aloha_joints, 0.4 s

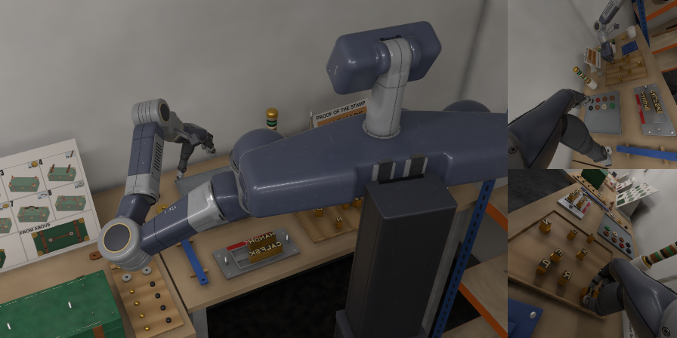R joints 28 60 -88 35 110 -68 -100, 549 -168 837, 0 0 -100, -8 100 0, 5, tips 15 32 125, 15 62 126, 6 43 74, -10 40 66, -21 40 59. L joints 85 69 -71 107 95 -83 -33, 404 301 1106, 0 0 -100, -63 78 0, 96, tips 15 12 123, 21 -106 124, 4 -106 125, -13 -107 122, -28 -104 102. Torso joints 685. Base. Camera -804 438 2147, 73 -17 -66, -23 -97 0
[1.492, 1.202, -1.243, 1.876, 1.657, -1.441, -0.577, 1.00, 0.015, 0.012, 0.123, 0.021, -0.106, 0.124, 0.004, -0.106, 0.125, -0.013, -0.107, 0.122, -0.028, -0.104, 0.102, 0.490, 1.052, -1.534, 0.616, 1.920, -1.195, -1.738, 0.05, 0.015, 0.032, 0.125, 0.015, 0.062, 0.126, 0.006, 0.043, 0.074, -0.010, 0.040, 0.066, -0.021, 0.040, 0.059, 0.685, 0.000, 0.000, 0.000]

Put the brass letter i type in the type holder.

[1.493, 1.202, -1.243, 1.877, 1.657, -1.441, -0.577, 1.00, 0.015, 0.012, 0.123, 0.021, -0.106, 0.124, 0.004, -0.106, 0.125, -0.013, -0.107, 0.122, -0.028, -0.104, 0.102, 0.510, 1.061, -1.535, 0.653, 1.914, -1.201, -1.715, 0.00, 0.016, 0.047, 0.120, 0.018, 0.047, 0.121, 0.006, 0.043, 0.072, -0.010, 0.040, 0.063, -0.021, 0.040, 0.056, 0.685, 0.000, 0.000, 0.000]
